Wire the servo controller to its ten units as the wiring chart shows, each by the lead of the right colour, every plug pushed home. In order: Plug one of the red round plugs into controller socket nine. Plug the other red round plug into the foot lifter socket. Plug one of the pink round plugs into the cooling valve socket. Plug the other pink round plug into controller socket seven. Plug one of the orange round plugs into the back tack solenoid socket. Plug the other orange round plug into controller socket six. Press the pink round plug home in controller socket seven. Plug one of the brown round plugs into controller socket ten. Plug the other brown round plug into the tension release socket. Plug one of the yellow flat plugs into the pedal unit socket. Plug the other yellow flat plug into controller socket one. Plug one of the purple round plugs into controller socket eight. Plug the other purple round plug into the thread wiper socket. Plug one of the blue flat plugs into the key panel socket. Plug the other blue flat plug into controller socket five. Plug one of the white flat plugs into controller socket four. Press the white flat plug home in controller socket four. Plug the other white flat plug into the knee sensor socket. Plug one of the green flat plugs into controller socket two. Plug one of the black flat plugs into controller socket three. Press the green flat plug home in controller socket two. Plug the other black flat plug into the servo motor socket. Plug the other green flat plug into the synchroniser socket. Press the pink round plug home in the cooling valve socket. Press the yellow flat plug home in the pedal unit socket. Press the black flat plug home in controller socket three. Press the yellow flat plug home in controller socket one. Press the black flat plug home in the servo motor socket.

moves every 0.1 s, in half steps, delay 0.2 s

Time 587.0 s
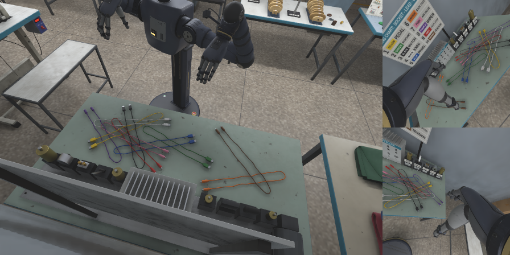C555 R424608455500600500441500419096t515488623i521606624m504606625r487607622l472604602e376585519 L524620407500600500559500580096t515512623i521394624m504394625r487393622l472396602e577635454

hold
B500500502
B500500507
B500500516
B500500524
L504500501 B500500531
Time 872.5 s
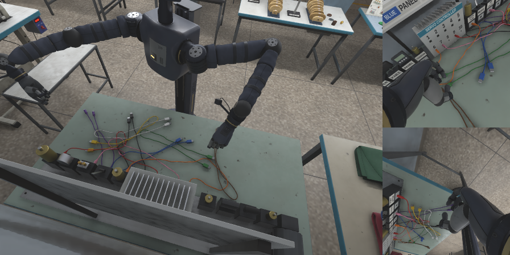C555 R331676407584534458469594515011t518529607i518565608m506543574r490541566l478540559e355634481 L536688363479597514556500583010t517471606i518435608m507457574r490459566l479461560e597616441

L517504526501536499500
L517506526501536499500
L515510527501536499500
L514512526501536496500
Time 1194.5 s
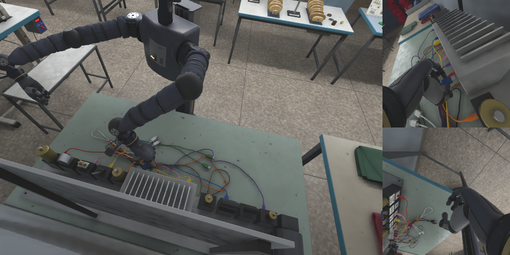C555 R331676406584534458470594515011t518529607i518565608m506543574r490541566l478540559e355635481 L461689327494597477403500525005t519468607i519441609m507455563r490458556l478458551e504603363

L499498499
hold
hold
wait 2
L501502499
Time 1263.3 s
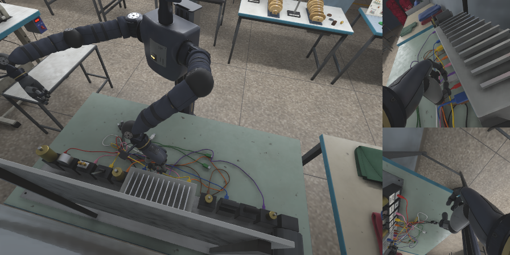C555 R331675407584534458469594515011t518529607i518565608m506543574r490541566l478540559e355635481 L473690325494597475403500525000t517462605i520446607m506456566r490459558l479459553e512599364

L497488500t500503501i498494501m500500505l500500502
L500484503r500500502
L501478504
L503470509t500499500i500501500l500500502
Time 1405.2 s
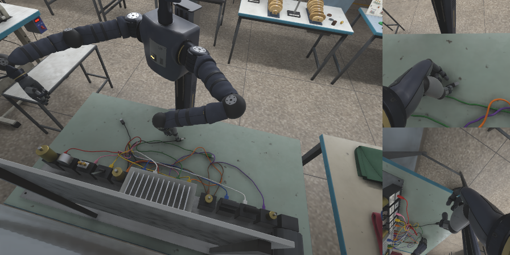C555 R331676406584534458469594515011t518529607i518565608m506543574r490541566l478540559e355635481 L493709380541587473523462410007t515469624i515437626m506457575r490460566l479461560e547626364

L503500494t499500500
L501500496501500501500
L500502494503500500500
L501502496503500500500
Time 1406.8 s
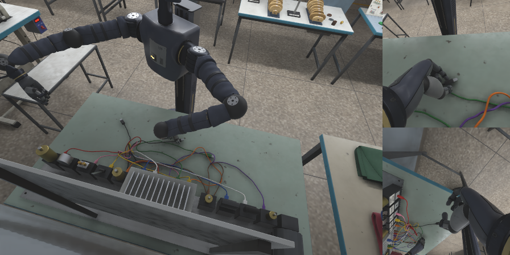C555 R331676406584534458470594515011t518529607i518565608m506543574r490541566l478540559e355635481 L494709376537592487524477406007t515469624i515437626m506457575r490460566l479461560e549628365

hold
hold
Lt500498500i500502500
L501500501499502499500t501496499i501505499m500500499
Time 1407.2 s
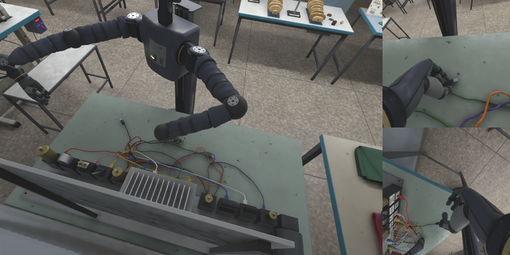C555 R331676406584534458469594515011t518529607i518565608m506543574r490541566l478540559e355635481 L494709376536592489524479405008t515470624i515437626m506457575r490460566l479461560e549628365

L501498501496502499500t500499500i500501500
L500496503493502499500
L499494504490502499500
L497492506489504497500
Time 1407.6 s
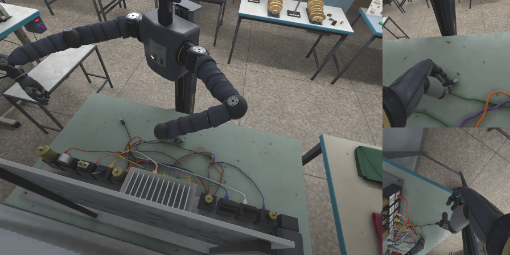C555 R331676406584534458470594515011t518529607i518565608m506543574r490541566l478540559e355635481 L494709376537592486523476406005t515468624i516439626m507457574r490460566l479461560e549628365

L499492507486504497500
L499494510486504497500
L499498513489502497500
L499500513492500497500
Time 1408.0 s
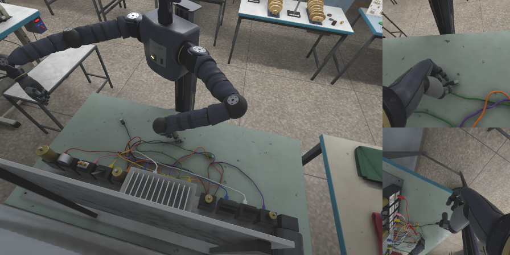C555 R331676406584534458470594515011t518529607i518565608m506543574r490541566l478540559e355635481 L494707377538589476519467408006t515468624i516439626m507457574r490460566l479461560e549626365

L497500511493500499500
L497500508
L499500504497500500500
L500500503
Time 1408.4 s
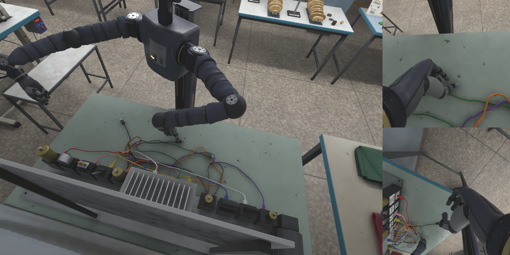C555 R331676406584534458470594515011t518529607i518565608m506543574r490541566l478540559e355635481 L493707379539587471519462410006t515468624i516439626m507457574r490460566l479461560e547626365

hold
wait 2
L501500499500502500500
L501502499500504500500
L503504500500504500500
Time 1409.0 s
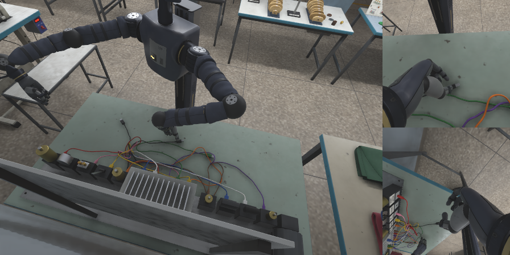C555 R331676406584534458469594515011t518529607i518565608m506543574r490541566l478540559e355635481 L493707379539587471519461410006t515468624i516439626m507457574r490460566l479461560e547626365

L503504500500504500500
L501504499
L501504499e504512501
L501504499t500499500
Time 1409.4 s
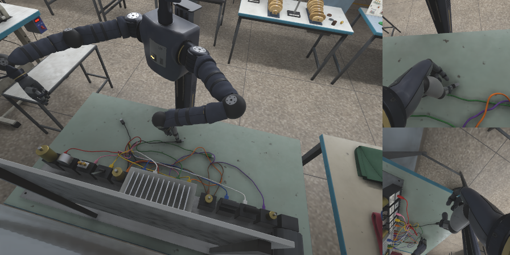C555 R331676406584534458469594515011t518529607i518565608m506543574r490541566l478540559e355635481 L494708379539587469516461409006t515468624i516439626m507457574r490460566l479461560e547626365

L500500500e500500500
Lt500497500e496492499
Lt500497500
hold
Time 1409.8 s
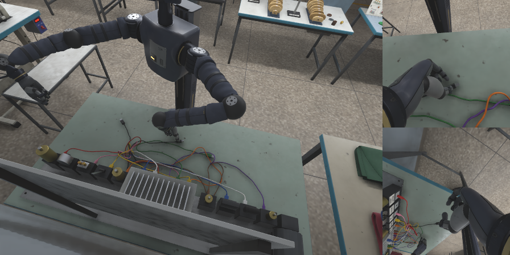C555 R331676406584534458469594515011t518529607i518565608m506543574r490541566l478540559e355635481 L494708379538587469516461409006t515469624i516439626m507457574r490460566l479461560e547627365

hold
hold
hold
Lt499498499
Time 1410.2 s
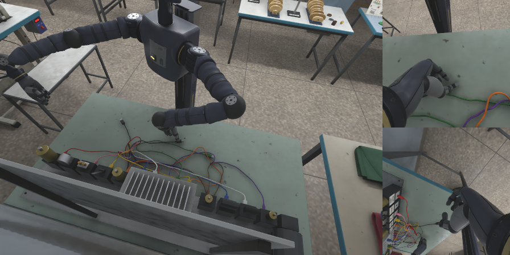C555 R331676406584534458470594515011t518529607i518565608m506543574r490541566l478540559e355635481 L493708379539587469516461409005t515468625i516439626m507457574r490460566l479461560e547627365

L503502500
hold
hold
hold
L501504499
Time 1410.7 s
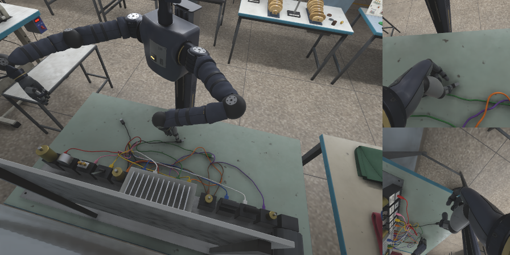C555 R331676406584534458470594515011t518529607i518565608m506543574r490541566l478540559e355635481 L494708379538587469516461409005t515468624i516439626m507457574r490460566l479461560e547627365

L501502496
L501502496
L501502496
L501502496
L501502496
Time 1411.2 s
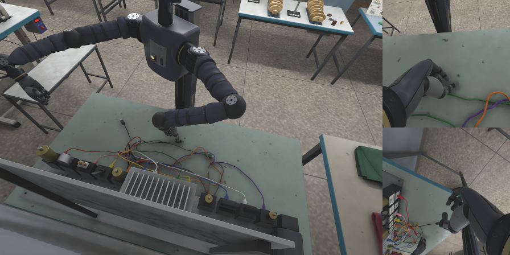C555 R331676406584534458469594515011t518529607i518565608m506543574r490541566l478540559e355635481 L494708378538587469516461409005t515468624i516439626m507457574r490460566l479461560e547627365

L501502496
L501502496
L501502496503500500500
L501502496
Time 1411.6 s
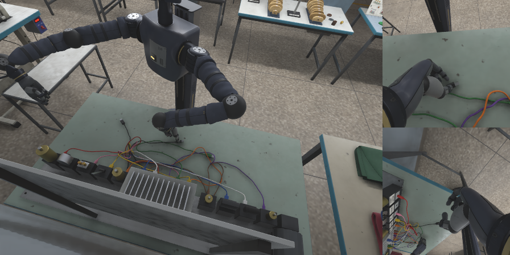C555 R331676406584534458470594515011t518529607i518565608m506543574r490541566l478540559e355635481 L494708377539587469516461409005t515467624i516439626m507457574r490460566l479461560e548627365

L501502496503500500500
L501502496
L501502496503500500500t499500500
L501502496504500501500
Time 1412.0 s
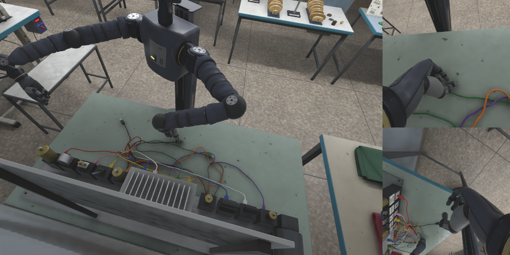C555 R331676406584534458469594515011t518529607i518565608m506543574r490541566l478540559e355635481 L494708377538587471516462409004t515466624i516439626m507457574r490460566l479461560e548627365

L501502496t500501501
hold
Lt499500500
hold
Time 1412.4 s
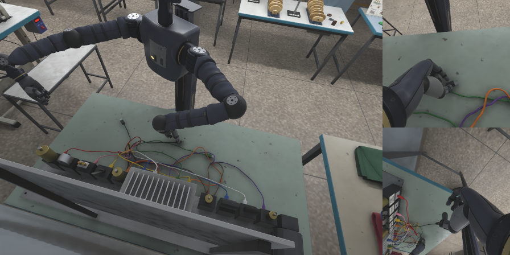C555 R331676406584534458469594515011t518529607i518565608m506543574r490541566l478540559e355635481 L494708376538588472516464408005t515468625i516439626m507457574r490460566l479461560e548627365

hold
hold
hold
L500502500
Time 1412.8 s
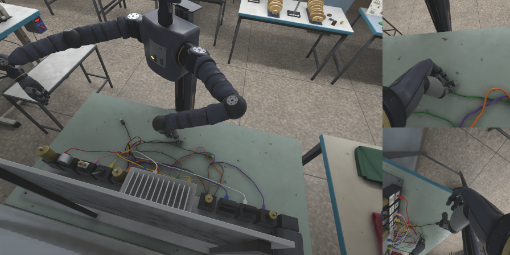C555 R331676406584534458469594515011t518529607i518565608m506543574r490541566l478540559e355635481 L494708376538588472516464408006t515468624i516439626m507457574r490460566l479461560e548627365

L500504500
hold
hold
hold
Lt499500500i500498500
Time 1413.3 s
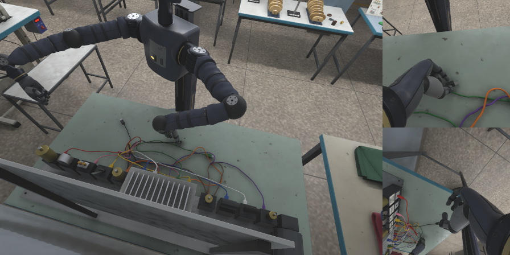C555 R331676406584534458469594515011t518529607i518565608m506543574r490541566l478540559e355635481 L494709376538588472516464408006t515469625i516439626m507457574r490460566l479461560e548627365

L500502497
hold
L500502497t500499499
L500502497
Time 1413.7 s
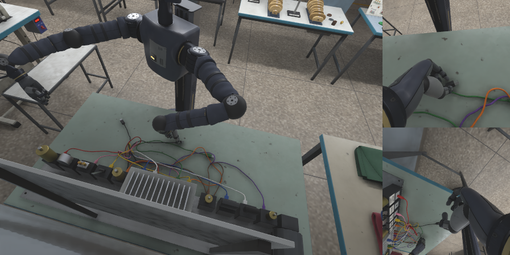C555 R331676406584534458469594515011t518529607i518565608m506543574r490541566l478540559e355635481 L494709376538588472516464408008t515470625i516437626m507457574r490460566l479461560e548627365

L501502496
L501502496503502500500
Lt499499500
L500502497504500501500
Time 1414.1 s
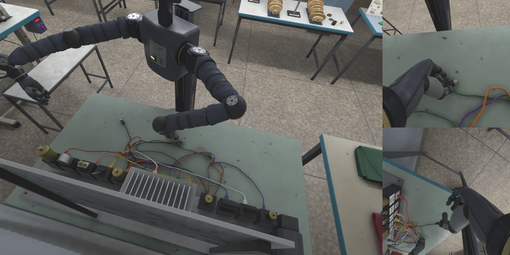C555 R331676406584534458470594515011t518529607i518565608m506543574r490541566l478540559e355635481 L494709375538588472516464408008t515470624i516437626m507457574r490460566l479461560e548627365

L501502496504500501500
L501502496504500501500
L501504496506500500500t500498500
L500502494507500501500i499500500
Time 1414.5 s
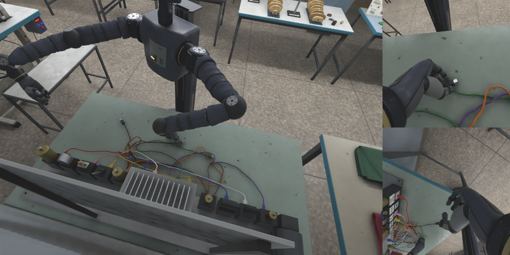C555 R331676406584534458469594515011t518529607i518565608m506543574r490541566l478540559e355635481 L494709374537589475516467407008t515470624i516437626m507457574r490460566l479461560e548628365

L500502494507500501500
L501502493507500501500i499499500
L503504494507500501500
L501504496508500500500
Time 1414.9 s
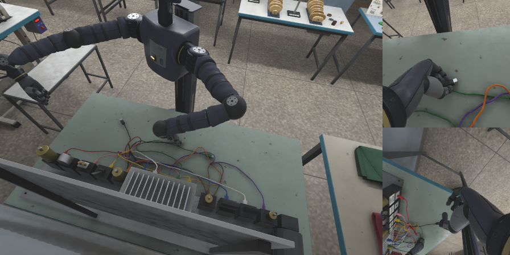C555 R331676406584534458469594515011t518529607i518565608m506543574r490541566l478540559e355635481 L494710374536591480516472405007t515469624i515438625m507457574r490460566l479461560e548628365

L501502496508500500500t500501500
L501502496507500501500
L501504496507500501500
hold
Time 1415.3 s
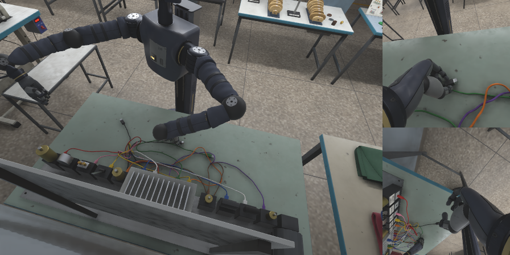C555 R331676406584534458470594515011t518529607i518565608m506543574r490541566l478540559e355635481 L494710373536592485516478404007t515469624i515437625m507457574r490460566l479461560e548629365

hold
L501502499500500500500
hold
hold
Lt500495500i500504500
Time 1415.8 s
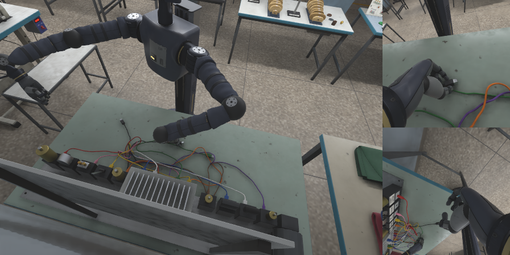C555 R331676406584534458470594515011t518529607i518565608m506543574r490541566l478540559e355635481 L495710373535593488516481403008t515470624i515437625m507457574r490460566l479461560e548629365

hold
Lt500499500i500503500
Lt501496499i501504499l500500499
Lt501494498i501505498m500500497r500500497l500500497
Lt501492498i501507498
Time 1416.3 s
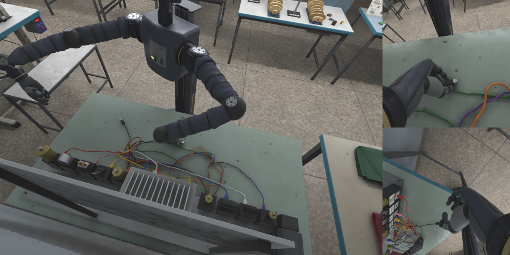C555 R331676406584534458470594515011t518529607i518565608m506543574r490541566l478540559e355635481 L495710373535593488516481403006t515469625i515439626m507457574r490460566l479461560e548629365

Lm500500497r500500497l500500497
Lt500494499i500504499m500500497r500500497
Li501505499m500500497l500499498
Li501504499r500499498
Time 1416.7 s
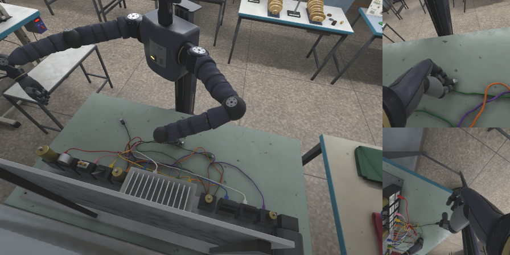C555 R331676406584534458469594515011t518529607i518565608m506543574r490541566l478540559e355635481 L495710373535593488516481403005t515468625i516440625m507456571r490460562l479461556e548629365

Lt501494498
hold
hold
hold
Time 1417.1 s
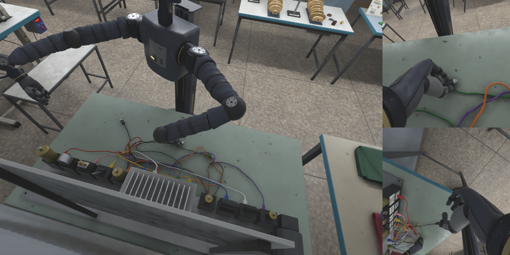C555 R331676406584534458470594515011t518529607i518565608m506543574r490541566l478540559e355635481 L495710373535593488516481403005t515468625i516440625m507456568r490459560l479460554e548629365

L500498500503500500500
L500496500504500501500
L500496503507500501500
L500496506513500501500
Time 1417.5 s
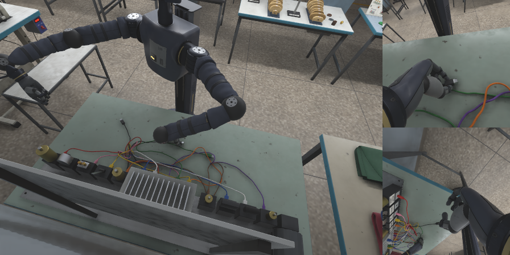C555 R331676406584534458469594515011t518529607i518565608m506543574r490541566l478540559e355635481 L495710373535593489516482403005t515467624i516439626m507456568r490459560l479460554e548629365

L500498508517500503500
L497500508517500503500
L499502507517500503500
L500502506514500503500
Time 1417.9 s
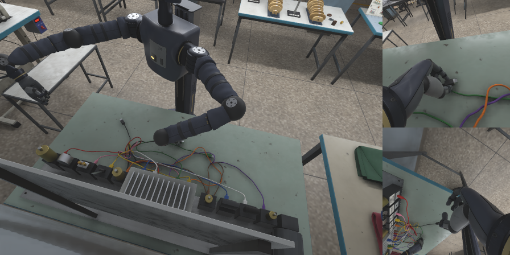C555 R331676406584534458469594515011t518529607i518565608m506543574r490541566l478540559e355635481 L494709375533594498517492402005t515467624i516439626m507456568r490459560l479460554e548630365

L500502503510500501500
L500504503506500500500
hold
L501504501
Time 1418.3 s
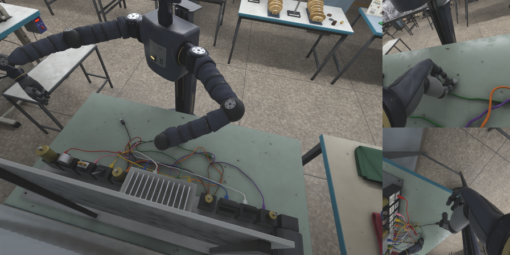C555 R331676406584534458469594515011t518529607i518565608m506543574r490541566l478540559e355635481 L494710376532595507516501401005t515467624i516439626m507456568r490459560l479460554e547631364

hold
L500500500
hold
hold
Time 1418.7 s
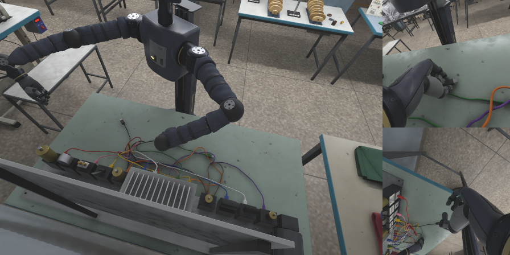C555 R331676406584534458469594515011t518529607i518565608m506543574r490541566l478540559e355635481 L494710376532595507517502401005t515467624i516439626m507456568r490459560l479460554e547631364

L500502500
L500506500
L500508500
L501510501
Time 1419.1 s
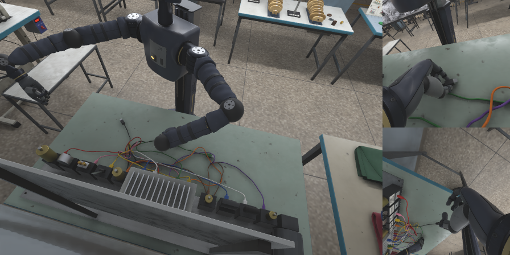C555 R331676406584534458469594515011t518529607i518565608m506543574r490541566l478540559e355635481 L494710376532595507517502401005t515467624i516439626m507456568r490459560l479460554e546631364

L501508501
hold
Lt500494499i500505499
L504506501i500506499
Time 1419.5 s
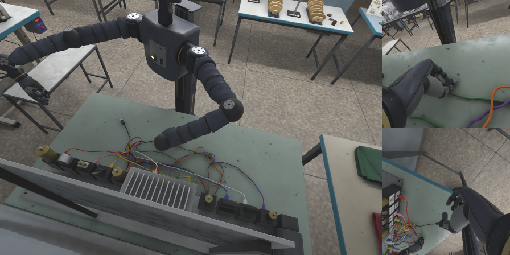C555 R331676406584534458469594515011t518529607i518565608m506543574r490541566l478540559e355635481 L494711376532595506517501401005t516467624i516439626m507456568r490459560l479460554e546631364

Li500506498m500500499
L503506500t500493498r500500499l500500499
Li501506498
hold
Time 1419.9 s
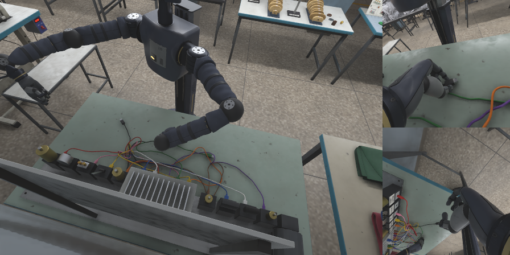C555 R331676406584534458470594515011t518529607i518565608m506543574r490541566l478540559e355635481 L494710376532595506517501401004t516467624i515440625m507456567r490459560l479460554e546631364

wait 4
L501504501t500489497i502511497m500500499
L501502501t500483495i503517494m500499498r499499499
L501500501t500481494i503519493m500499498r499499498l500499499
Lm500499498l500499498
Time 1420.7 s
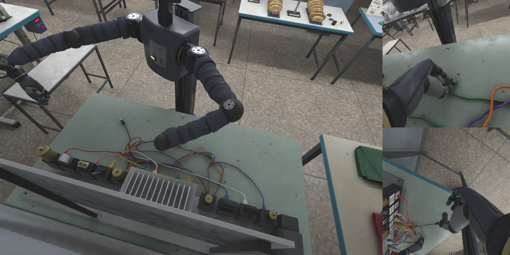C555 R331676406584534458469594515011t518529607i518565608m506543574r490541566l478540559e355635481 L494710376532595507517501401004t516467624i516440625m507456566r490458559l478460553e546631364

L501500501t501481493m500500498r500499498
Lt500487496i502512496m500500498r500499498
Lt500491498i501508498l500500499
hold
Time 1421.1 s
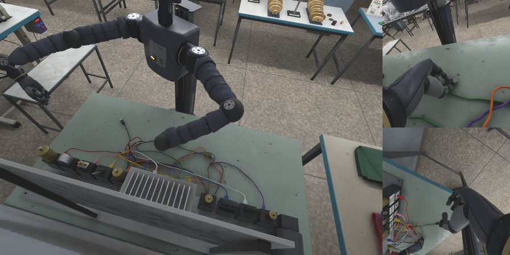C555 R331676406584534458469594515011t518529607i518565608m506543574r490541566l478540559e355635481 L494710376532595507517502401004t515467624i516440625m507455564r490457557l478459552e547631364

hold
L500500500
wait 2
L500492497501502501500t500488496i502512495
L499484493503506500500i502513495
L497474489503510500500t501487496
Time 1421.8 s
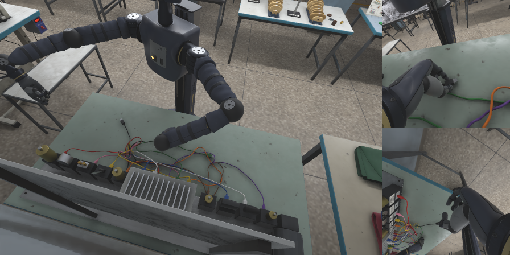C555 R331676406584534458469594515011t518529607i518565608m506543574r490541566l478540559e355635481 L494710376532595507516502401004t515467625i515440626m507455563r490457556l478459551e547631364

L496468487503514500500i502512496
L496462484503520500500
L497460483504524499500
L496462482504526499500
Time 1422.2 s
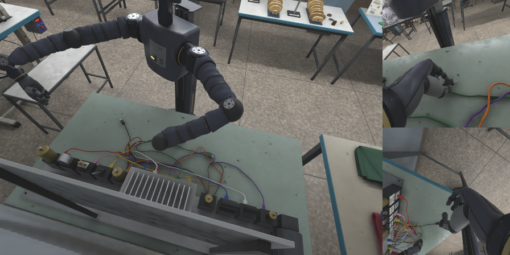C555 R331676406584534458469594515011t518529607i518565608m506543574r490541566l478540559e355635481 L494704374532595506508504400004t514467625i516440625m507455563r490457556l478459551e545629363

L496468482504526499500
L497472483503528500500
L500474483503528500500
L500476483501526499500e477484494
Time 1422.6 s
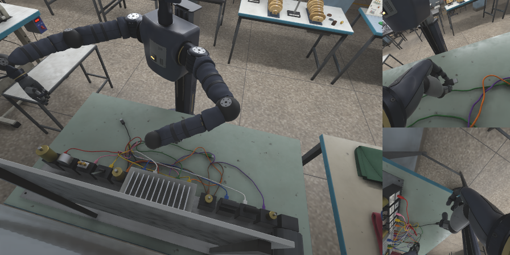C555 R331676406584534458469594515011t518529607i518565608m506543574r490541566l478540559e355635481 L493697369533594503489507401004t514467625i516440625m507455563r490457556l478459551e540627362

L499476484501526499500
L497478486503528497500
L497480486503528497500
L500482483501526499500
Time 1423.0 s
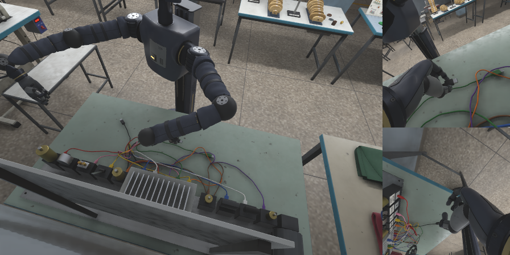C555 R331676406584534458469594515011t518529607i518565608m506543574r490541566l478540559e355635481 L493691366533594498469509405004t514467625i516440625m507455563r490457556l478459551e536624361

L499484482501526499500
L499484482501526499500
L497486483501526499500e479480498
L496486482501526499500e477472500
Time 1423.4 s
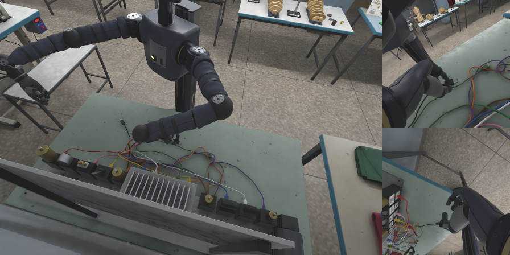C555 R331676406584534458469594515011t518529607i518565608m506543574r490541566l478540559e355635481 L492688362534594493451511413004t514467625i516440625m507455563r490457556l478459551e532623360

L496486482501528499500e479476498
L497488480500528497500e482480498
L499492482500526497500e482478501
L499492482501526499500e483478503
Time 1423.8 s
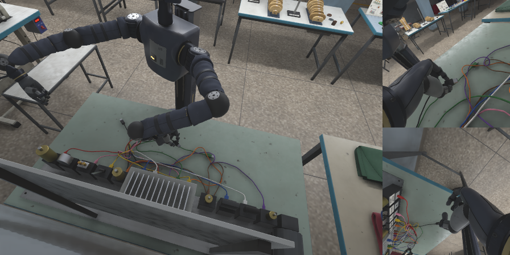C555 R331675406584534458470594515011t518529607i518565608m506543574r490541566l478540559e355634481 L491685357532594487435512425004t515467625i516440625m507455563r490457556l478459551e528618360

L496490482501526499500e486480503
L496490482500528497500t503486496i502511497e486480503
L499494482500528497500e487484501
L497494480501526499500e490486501
